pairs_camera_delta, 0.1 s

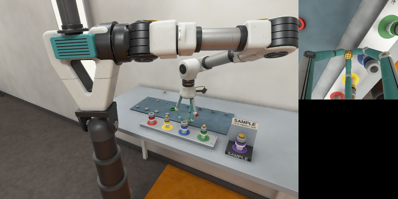R 207 113 916, 7 91 42, -55 39 -74, 17, tips 0 -15 199, 13 8 199, -13 8 199. Base. Camera 561, -8 -90 -42

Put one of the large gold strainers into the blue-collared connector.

position x=-3 y=-38 z=-20 rotation rx=-0.1 ry=+0.0 rz=+0.0 grip=-15 thumb thumb_x=+0 thumb_y=+7 thumb_z=-2 index index_x=-8 index_y=-6 index_z=-3 middle middle_x=+9 middle_y=-5 middle_z=-3
